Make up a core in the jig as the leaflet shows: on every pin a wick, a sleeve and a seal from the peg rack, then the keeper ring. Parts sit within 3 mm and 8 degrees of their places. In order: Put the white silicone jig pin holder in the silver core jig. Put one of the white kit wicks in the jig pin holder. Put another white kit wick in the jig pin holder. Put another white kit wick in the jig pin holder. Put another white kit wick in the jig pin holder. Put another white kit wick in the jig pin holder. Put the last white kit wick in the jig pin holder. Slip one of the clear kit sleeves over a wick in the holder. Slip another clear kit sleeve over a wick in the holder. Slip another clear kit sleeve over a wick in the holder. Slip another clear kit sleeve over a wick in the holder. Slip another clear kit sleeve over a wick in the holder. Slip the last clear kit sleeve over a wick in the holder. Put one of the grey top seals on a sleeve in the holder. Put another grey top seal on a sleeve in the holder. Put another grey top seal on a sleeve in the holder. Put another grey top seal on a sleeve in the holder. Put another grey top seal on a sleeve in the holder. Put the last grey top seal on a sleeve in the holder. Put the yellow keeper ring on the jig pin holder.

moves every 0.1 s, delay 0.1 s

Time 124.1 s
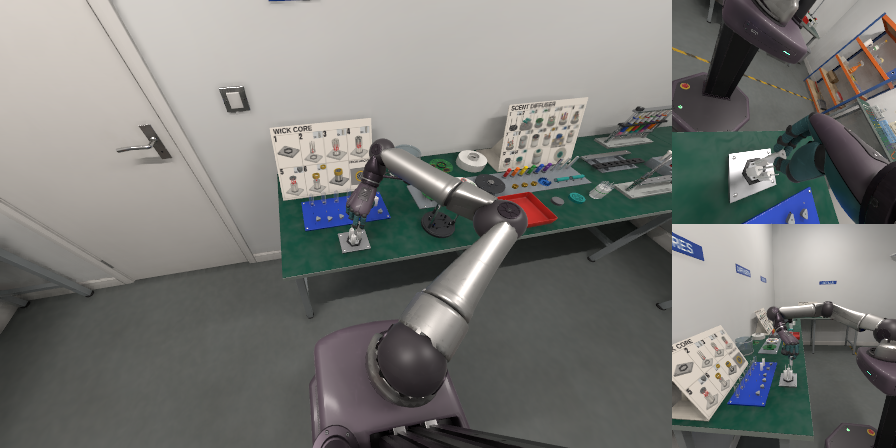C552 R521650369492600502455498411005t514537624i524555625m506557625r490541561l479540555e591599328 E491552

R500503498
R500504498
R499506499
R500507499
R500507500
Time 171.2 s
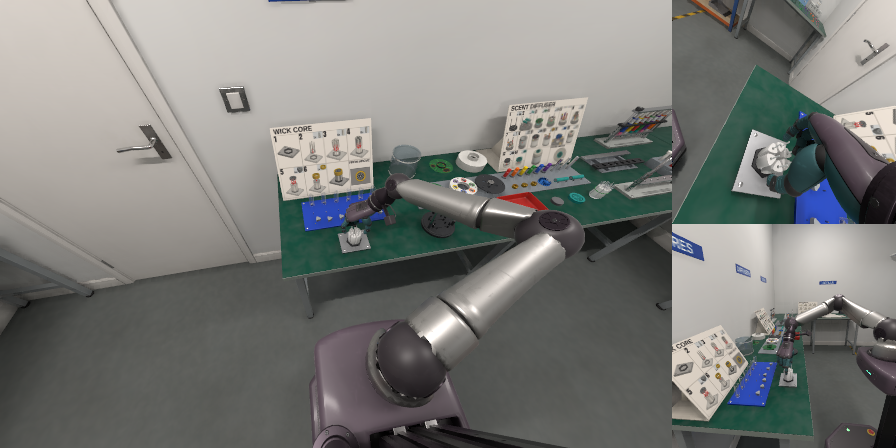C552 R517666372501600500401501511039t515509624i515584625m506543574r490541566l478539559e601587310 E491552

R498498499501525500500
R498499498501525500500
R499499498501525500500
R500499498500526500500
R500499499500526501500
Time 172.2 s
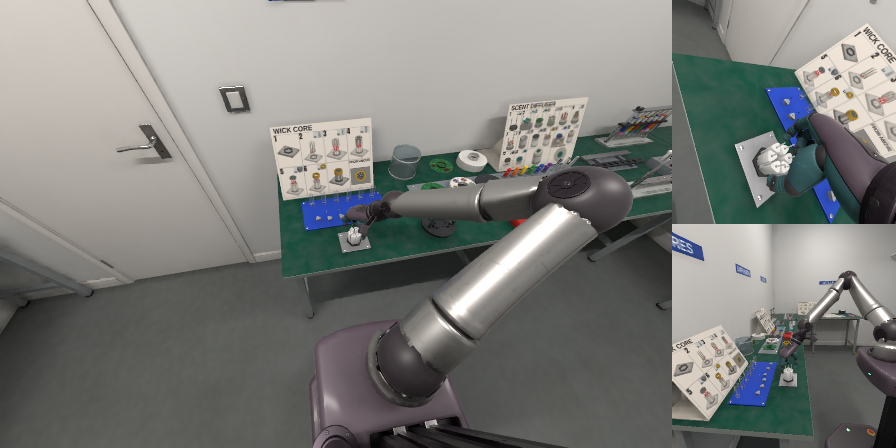C552 R517666372500600500429500570039t515509624i515584625m506543574r490541566l478539559e582556305 E491552

R501501500
R501501499500502500500
hold
R500501498
hold
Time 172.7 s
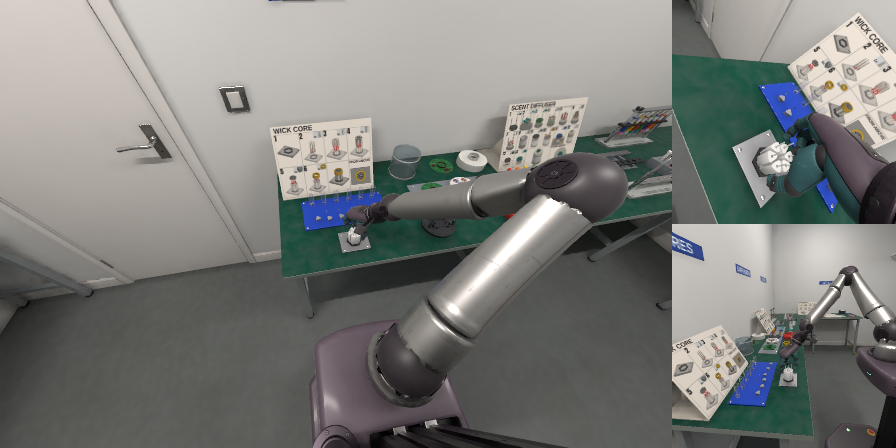C552 R517666372500600500432500573039t515509624i515584625m506543574r490541566l478539559e579553305 E491552

hold
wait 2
Rt500506500i500495500
hold
Rt500506500i500495500
Rt500504500i500495500
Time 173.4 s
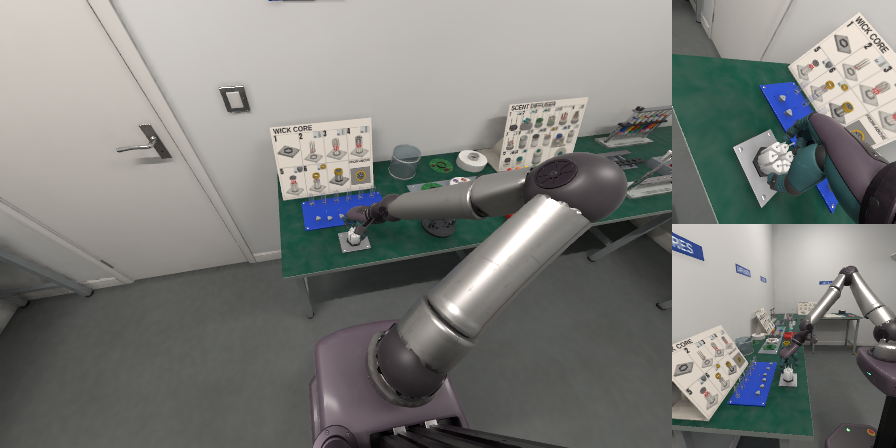C552 R517666372500600500432500573032t515514624i515580625m506543574r490541566l478539559e579553305 E491552

Rt500503500i500495500
Rt500503500
Rt501500500i500499500
Rm500500499r500500499
Rt500499500l501500499
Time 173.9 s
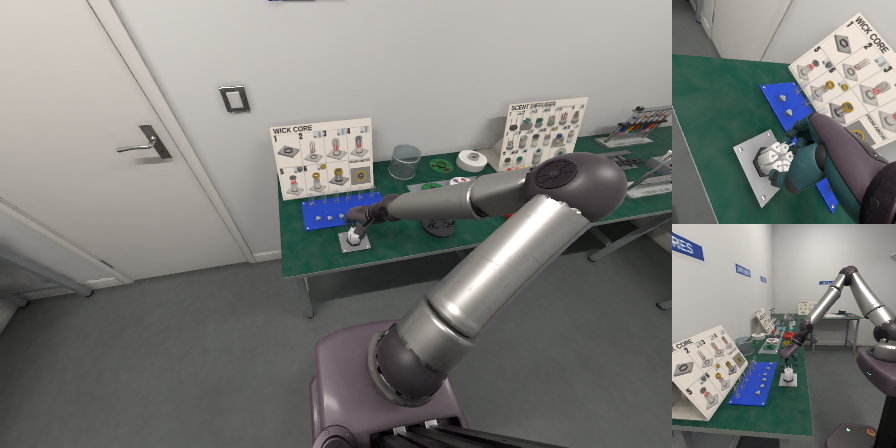C552 R517666372500600500432500573028t515517624i515576626m506543574r490541566l478539559e579553305 E491552

Rt500501500i500498500m500500499
Rm500500499r500500499
hold
hold
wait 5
R501500499500498500500
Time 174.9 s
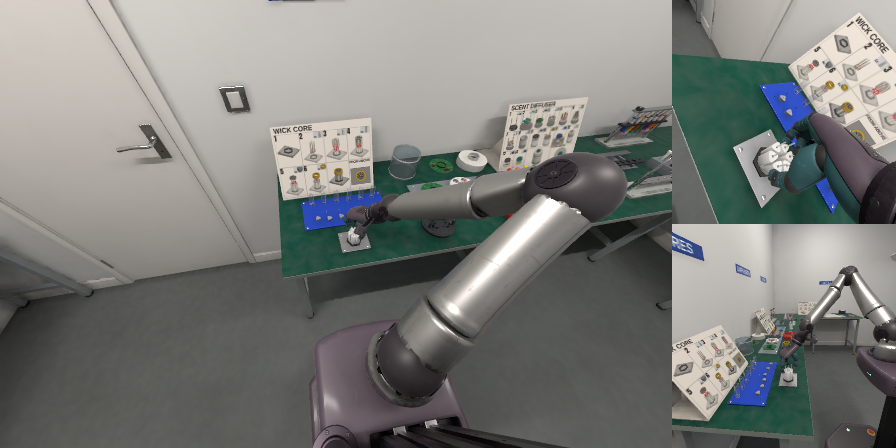C552 R517666372500600500432500573028t515517624i515576626m506543573r490541564l479539558e579553305 E491552

R501500499500496500500
R501499499500494500500
R500499499500494500500
R500499499500494500500
R500500499500494500500
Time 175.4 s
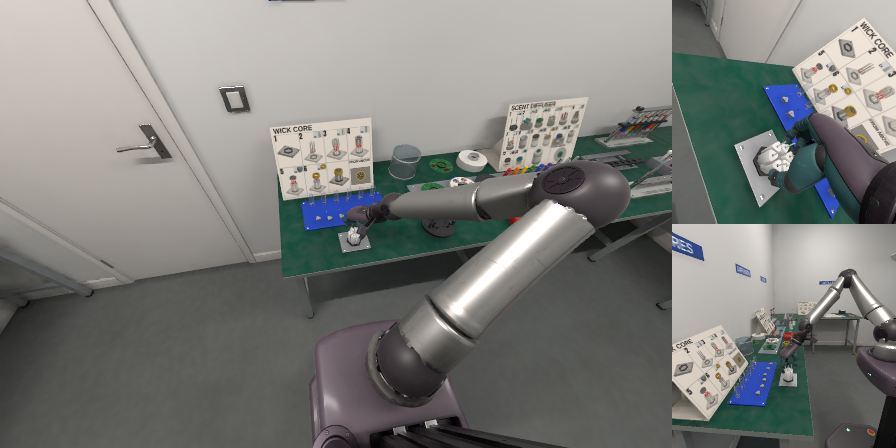C552 R517666372500600500427501569028t515517624i515576626m506543573r490541564l479539558e584557305 E491552

hold
R500500499500497500500t500501500i500497500
hold
hold
R500499499t499502500i500499500m500500502r500500502l500500501
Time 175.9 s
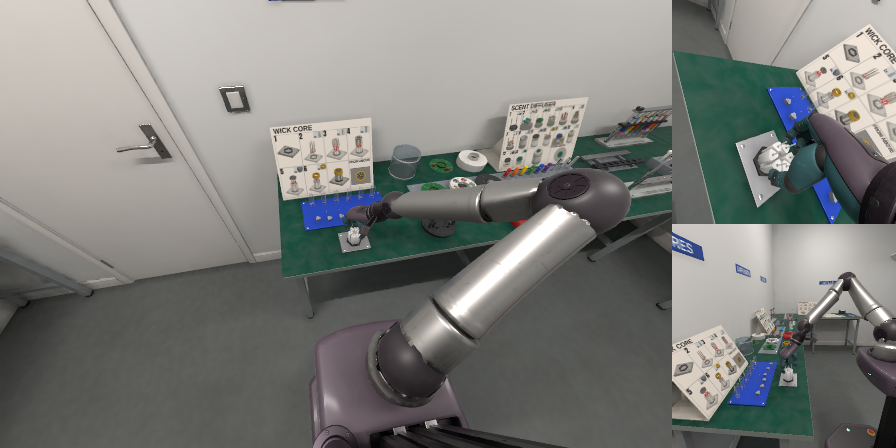C552 R517666372500600500424501565027t515517624i515575626m506543573r490541564l479539558e586560305 E491552

Rt499503500i500499499
Rl500500501
Rt500503500
hold
R500499499501501500500t500503500i500498500
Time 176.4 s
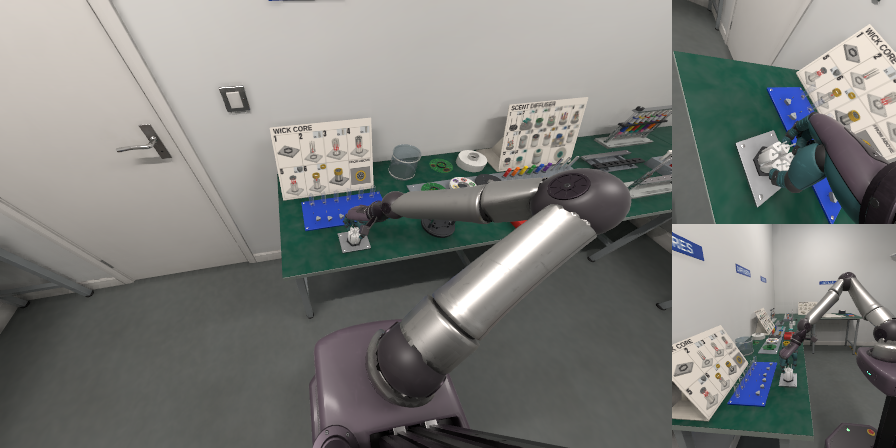C552 R517666372500600499424501565026t515518625i515575625m506543574r490541566l479539559e586560305 E491552

R500499499501503500500
R500499499500504500500
R500499500500504500500t500503499i500497500
R501499500500504500500
R502499500500504500500t501504499
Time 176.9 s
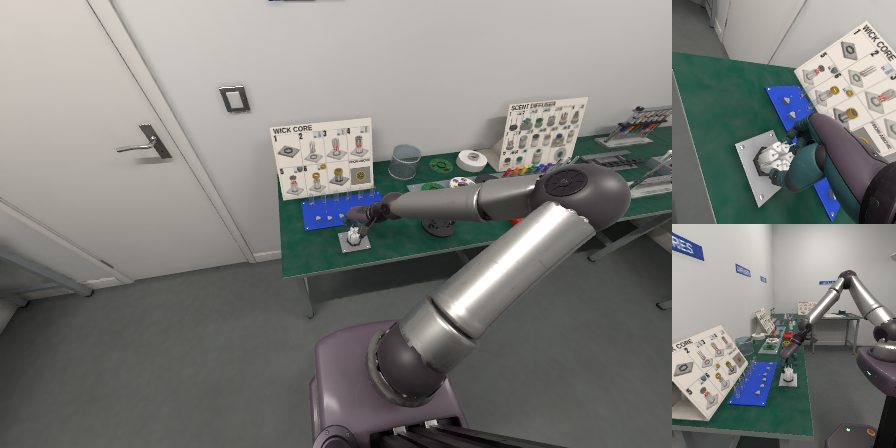C552 R517666372500600500427501569026t515518624i515575625m506543574r490541566l479539559e584557305 E491552

R501499500500504500500
R501499500500504500500
R501499500500504500500i500496500
R501499500501504500500t500504500
R501499499501503500500
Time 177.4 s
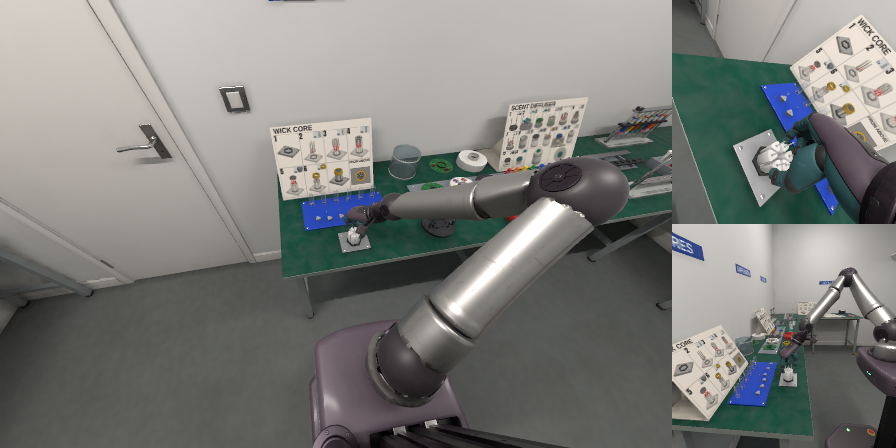C552 R517666372500600500431500572026t515519624i515576626m506543574r490541566l479539559e580554305 E491552

Ri500495499
R501500499500501500500
Rt500505500i500494499
hold
Rt500505499
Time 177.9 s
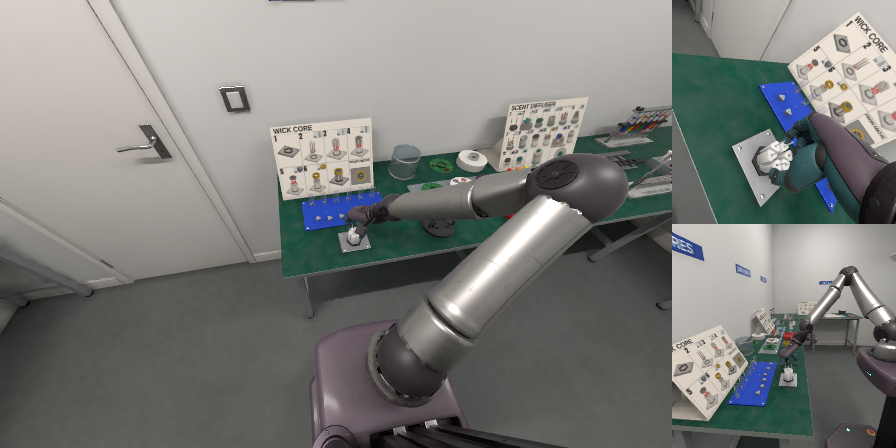C552 R518666372500600500432500574026t515519625i515576626m506543574r490541566l479539559e579553305 E491552

Ri500493499
hold
hold
Rt500502499i501495499
Rt500495500i501503500
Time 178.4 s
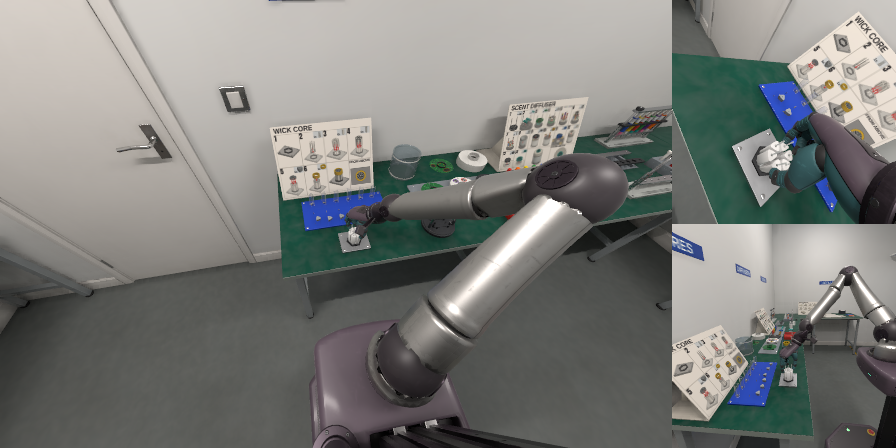C552 R518666372500600500432500574026t515519624i514576625m506543574r490541566l479539559e579553305 E491552

Rt500493500i501504500
R500499499t500492500i501505500
Rt500495500i500504500
hold
Ri499502500
hold
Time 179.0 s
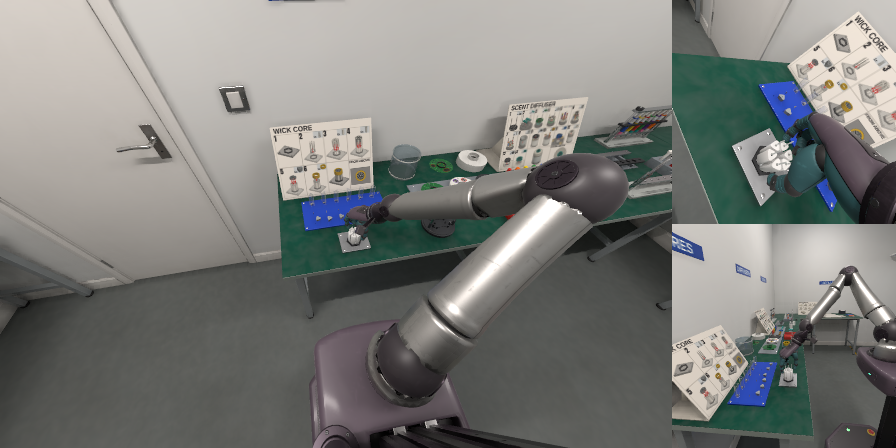C552 R517666372500600500432500574038t515510624i515583625m506543574r490541566l479539559e579553305 E491552

Ri500501500
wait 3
Rt500502500i500499500
R499499500i500498500m500500499r500500499
R498499501t500503500i500497500m500501500r500499500
R497500501i500499500m500500499r500500499
Rt500500501m500500501r499500500
R498500500t500501500i500499500m500500499
R499499500m500500501
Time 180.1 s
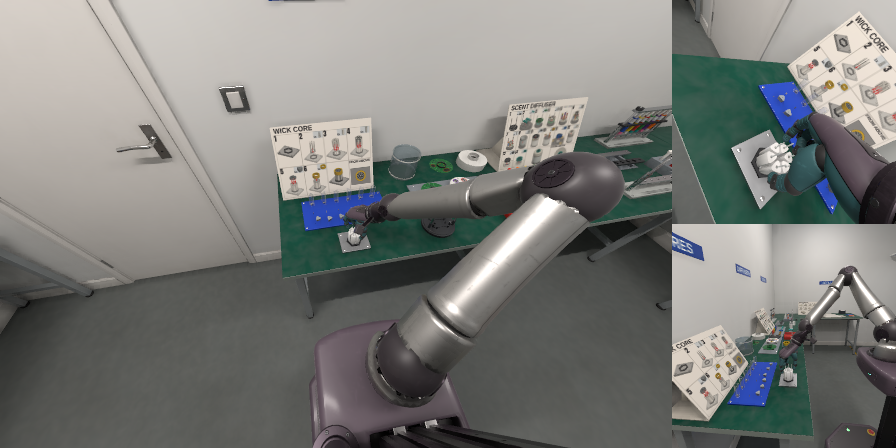C552 R517666373500600500432500574035t515512625i515581625m506544574r490540566l479539559e578553306 E491552

Rm500500499
Rm500500501
hold
hold
R499499499
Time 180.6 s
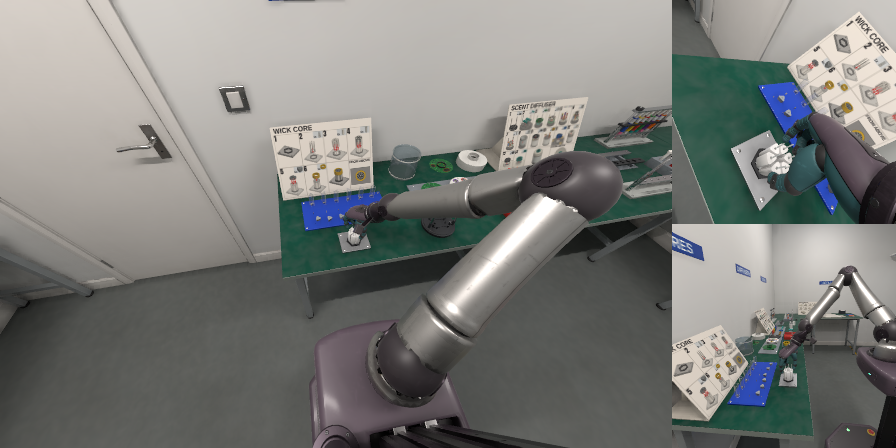C552 R516666373500600500432500574034t515513624i515580625m506544575r490540566l479539559e578553306 E491552

hold
hold
hold
hold
Rt500502500
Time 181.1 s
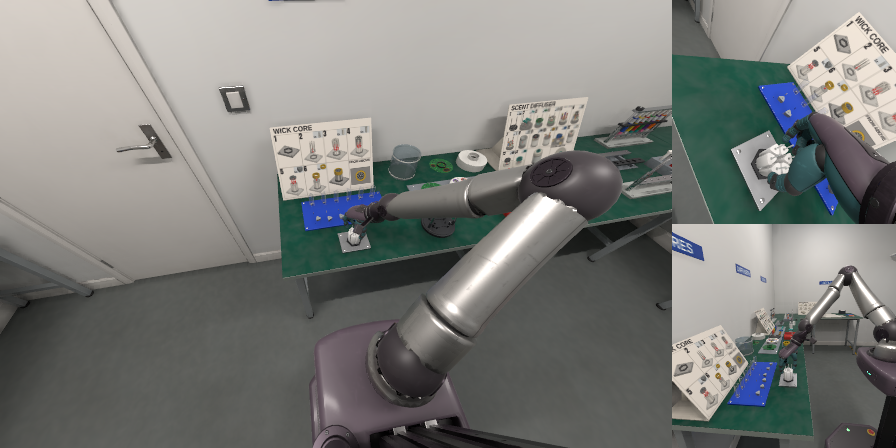C552 R516666373500600500432500574034t515513624i515580625m506544575r490540566l479539559e578553306 E491552

hold
hold
Rt500495500i500506500
Rt500494500
Rt500494500
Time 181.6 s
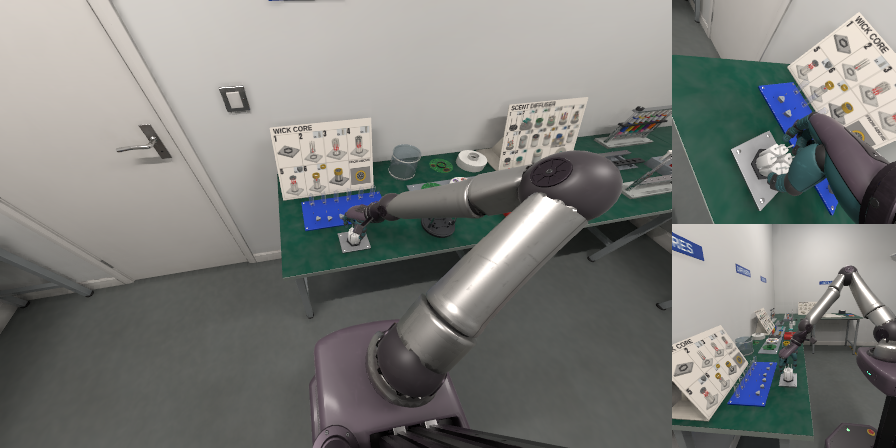C552 R516666373500600500432500574040t515509624i515585625m506544575r490540566l479539559e578553306 E491552

Rt500498500
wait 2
R500497499
R501492498
R501486498
R501480499
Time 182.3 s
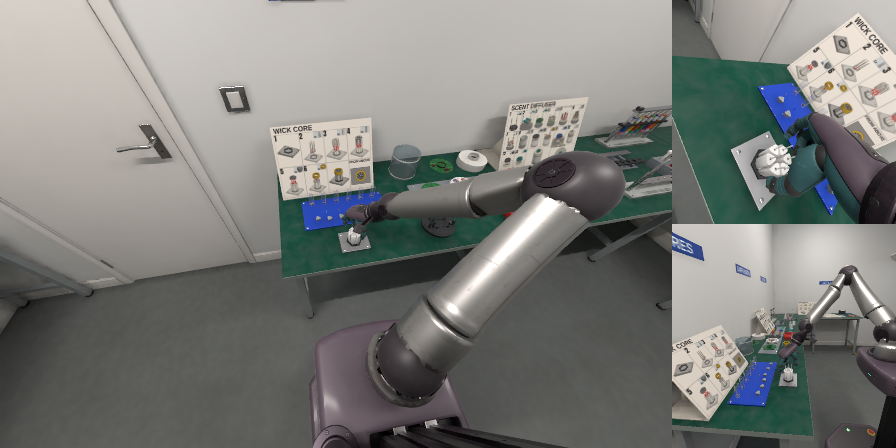C552 R516664372500600500432500574043t515507624i515586625m506544575r490540566l479539559e578552304 E491552

R500476500
R499474500
R496476502500501500500
R494482506500503500500
R490488513500507500500
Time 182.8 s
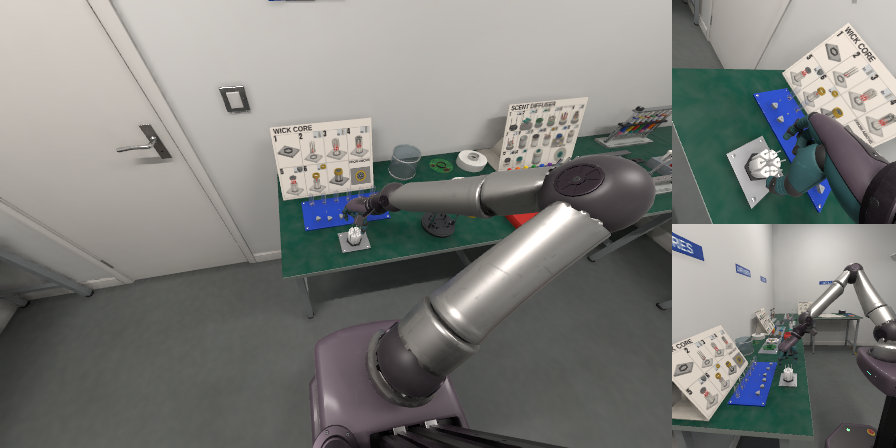C552 R516656373500600500433500574043t515507624i515586625m506544575r490540566l479539559e579550300 E491552

R486492522500513500500
R481494531500518500500
R477494538500522500500
R474495542500523500500
R473496545501524500500
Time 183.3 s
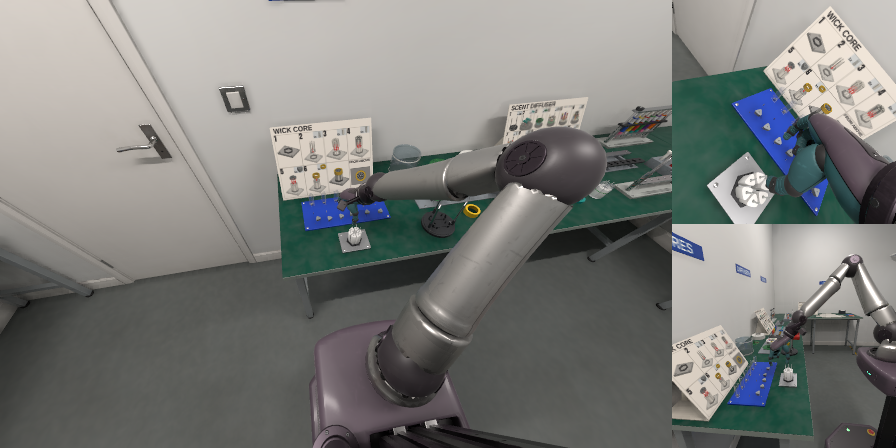C552 R508654385500600498452502588043t515507624i515586625m506544575r490540566l479539559e558543307 E491552

R473497544502524500500e424496520
R474497541502524500500e427500516
R477498538501523499500e431504514
R479500536501523499500e435509513
R480502536501523499500e439514514
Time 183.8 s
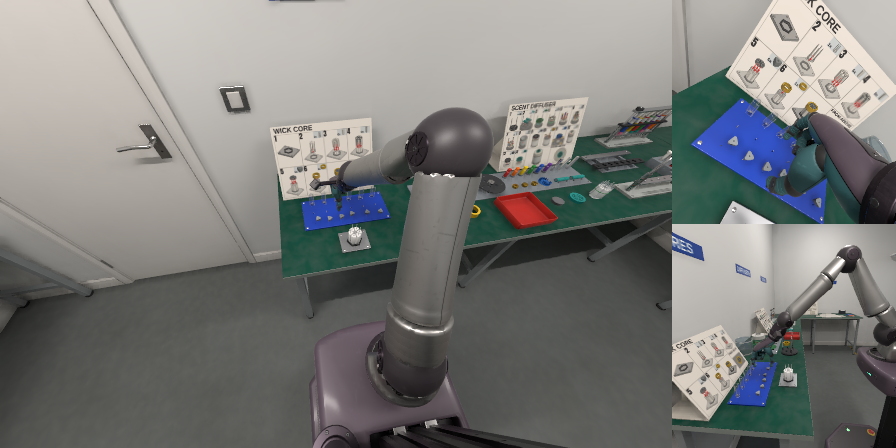C552 R499654402500600498482501598043t515507624i515586625m506544575r490540566l479539559e531543314 E491552

R480504537501524499500e444519516
R480507537501524499500
R480508536501524499500
R481508533501520500500
R484507527501514500500
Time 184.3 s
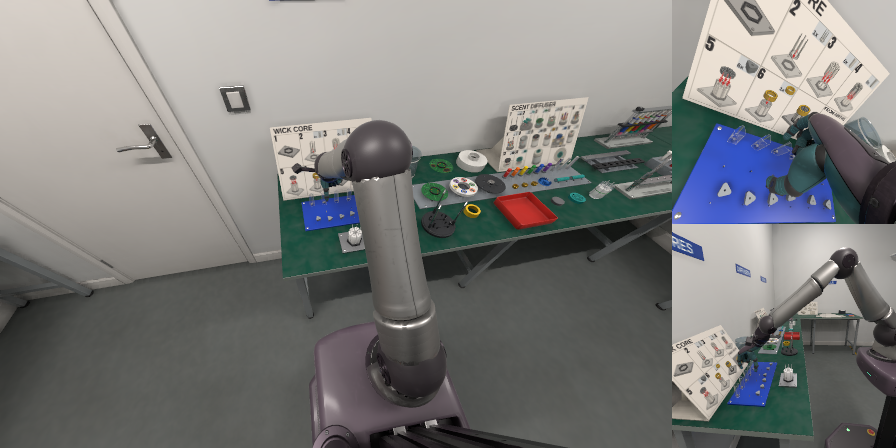C552 R491656416500600499514501599043t515507624i515586625m506544575r490540566l479539559e512552321 E491552

R488505520
R492503512
R495501507
hold
hold
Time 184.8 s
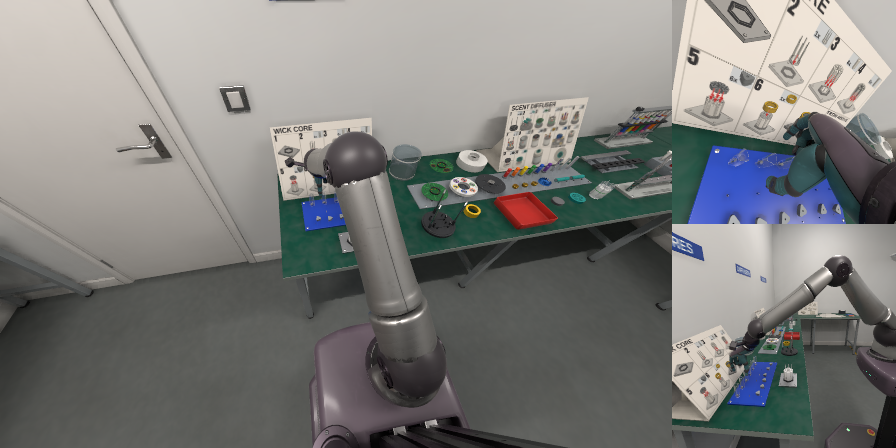C552 R487658422500600500521500598043t515507624i515586625m506544575r490540566l479539559e508557324 E491552

hold
R501499499
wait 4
R502499499
hold
hold
R502499499t500499500i500501500
Rt500495501i502506501m499501511
Rt500489500i505511500m498512532
Rt500484499i506516499m499541546
Rt500486498i506510499m501554537
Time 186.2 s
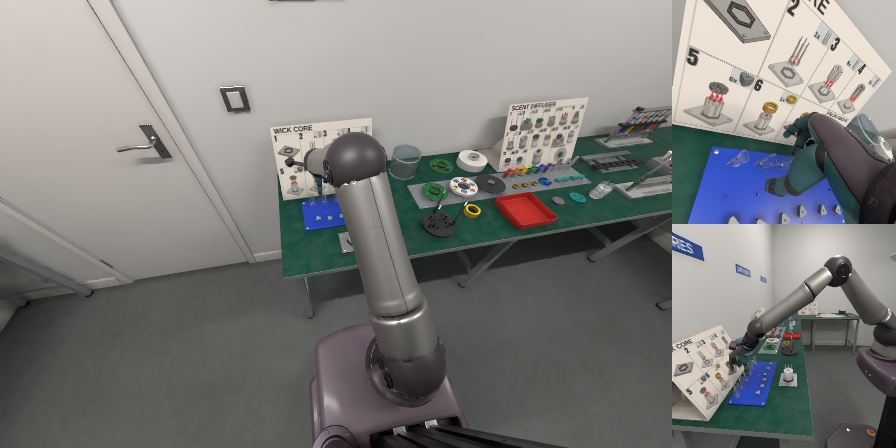C552 R487658422500600500521500598057t515499625i519595626m505549598r490540566l479539559e508557324 E491552

Ri504508498m502548516
Rm502526502
Rm500511500
Ri500501500m500504500
hold
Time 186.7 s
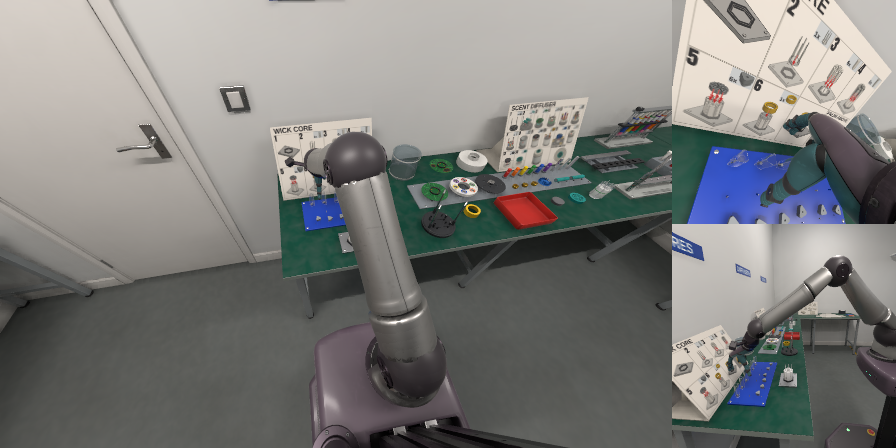C552 R487658422500600500521500598096t515488623i524606624m506606625r490540566l479539559e508557324 E491552

hold
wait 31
R501502499t500512501i500490501m500493500
R502506499t500516501i500484501m500488500
R502511499t500515501i500486501m500488500
R502514499t500512500i500488500m500488500
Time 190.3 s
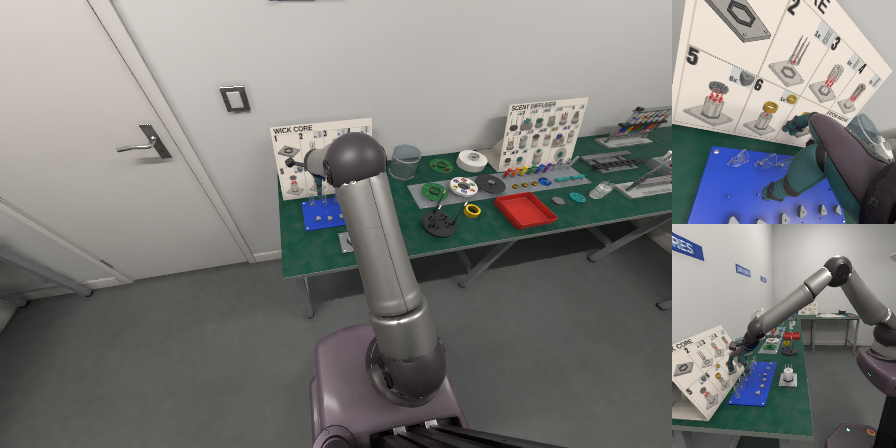C552 R487659422500600500521500598079t515501624i523593625m506597625r490540566l479539559e507557325 E491552

R502515498t500514500i500488500m500488500
R502515498t500513500i500489500m500488500
R502513498t500512500i500488500m500488500
R501510500t500509500i500490500m500488500
R501506500t500502500i500495500m500493500
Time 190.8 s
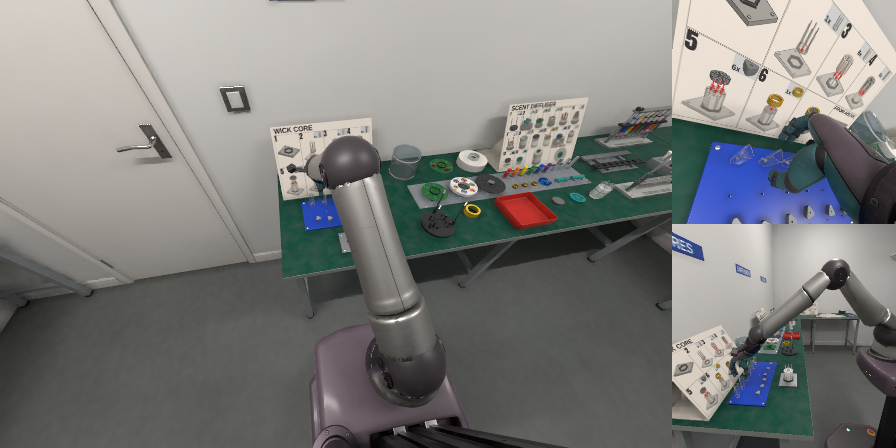C552 R488665422500600500521501598042t515519624i523575626m506579625r490540566l479539559e505560326 E491552

R501504500t500502500i500497500m500495500
Rt500499500m500499500
R500501499t500501500i500498500r500500499l500500499
Rm500499500r501500500l501500500
Rt500501500l500500499
